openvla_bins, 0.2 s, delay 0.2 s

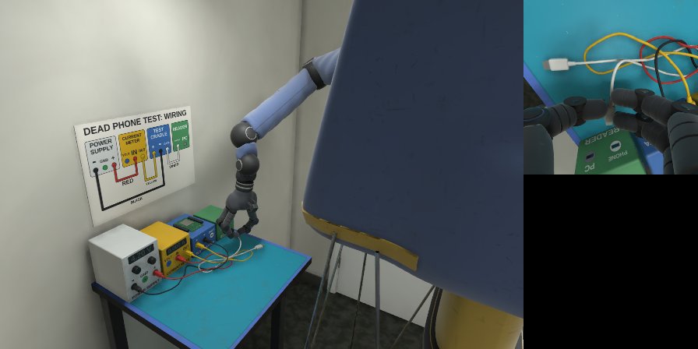R -90 212 1137, -17 93 33, -84 4 -54, 4, tips 0 -15 158, 15 9 161, -15 14 160. Camera 660, 1 -93 -35

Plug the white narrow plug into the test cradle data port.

119 130 126 126 105 123 0 128 128 128 128 128 128 128 128 128
